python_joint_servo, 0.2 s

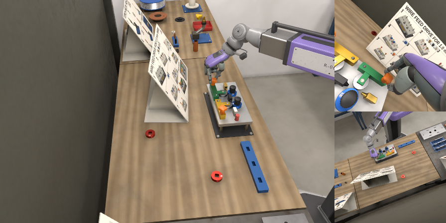R joints 59 86 85 31 -65 -60, 449 -486 120, 0 0 -100, 99 -13 0, 3, tips 1 30 122, 28 60 122, 7 35 80, -8 31 74, -17 32 64. Torso joints 708. Base. Camera 822 462 834, -12 -74 -67, -98 21 -5
arm.servo_j([1.036, 1.507, 0.085, 0.545, -1.134, -1.047])
arm.gripper.move(0.003)
arm.move_thumb(0.001, 0.030, 0.122)
arm.move_index(0.028, 0.060, 0.122)
arm.move_middle(0.007, 0.035, 0.080)
arm.move_ring(-0.008, 0.031, 0.074)
arm.move_little(-0.017, 0.032, 0.064)
torso.move(0.708)
base.move(0.000, 0.000, 0.000)

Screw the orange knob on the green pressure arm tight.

arm.servo_j([1.036, 1.507, 0.084, 0.544, -1.133, -1.046])
arm.gripper.move(0.000)
arm.move_thumb(0.014, 0.038, 0.119)
arm.move_index(0.021, 0.052, 0.119)
